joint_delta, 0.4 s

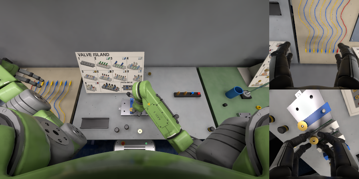R joints -35 -62 96 66 136 125 -156, 313 -31 86, 0 0 -100, 84 -54 0, 17, tips 19 -16 147, 18 17 147, -18 16 147, -18 -16 146. L joints 50 14 81 21 68 -157 -72, 402 576 252, 0 0 -100, 0 100 0, 126, tips 18 74 147, 18 -74 147, -18 -74 147, -18 74 147. Torso joints 777. Base. Head 0 62. Camera 96 2 755, 47 0 -88, 0 -100 0

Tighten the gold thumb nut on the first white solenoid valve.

R499501500500498502500489t500506499i500495500m500495500r500505500 B500500500 E500500
